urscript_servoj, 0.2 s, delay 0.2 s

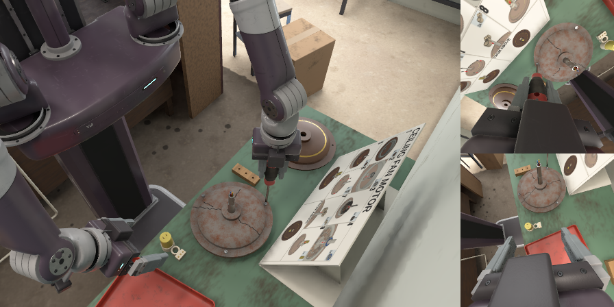R joints 22 14 59 88 51 45 -154, 369 -183 206, 4 58 -82, 100 -7 0, 94. L joints -10 32 32 84 0 32 -44, 470 115 208, 0 0 -100, -81 -59 0, 33. Torso joints 864. Base. Camera 676 -288 865, -38 47 -80, 78 63 0
servoj([0.3878, 0.2413, 1.0359, 1.5292, 0.8967, 0.7769, -2.6836]) # right
rq_move(0) # right
servoj([-0.1764, 0.5514, 0.5537, 1.4727, 0.0017, 0.5631, -0.7698]) # left
rq_move(165) # left
set_torso([0.864])
set_base([0.000, 0.000, 0.0000])

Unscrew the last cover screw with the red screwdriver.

servoj([-0.1845, 0.5372, 0.5626, 1.4894, -0.0029, 0.5499, -1.3727]) # left
rq_move(192) # left
